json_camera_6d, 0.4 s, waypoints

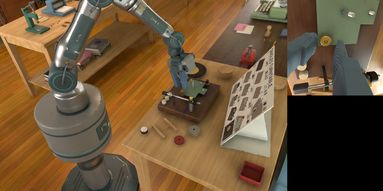R 200 -44 1247, 27 84 47, 63 21 -74, 31. Base. Camera 876, -10 -77 -63
{"arm": {"position": [0.200, -0.044, 1.247], "rotation": [0.725, -0.499, 0.474, 0.633, 0.214, -0.744], "gripper": 0.031}, "base": [0.000, 0.000, 0.000]}

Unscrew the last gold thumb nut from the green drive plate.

{"arm": {"position": [0.204, -0.025, 1.260], "rotation": [0.734, -0.489, 0.472, 0.626, 0.216, -0.750], "gripper": 0.031}, "base": [0.000, 0.000, 0.000]}
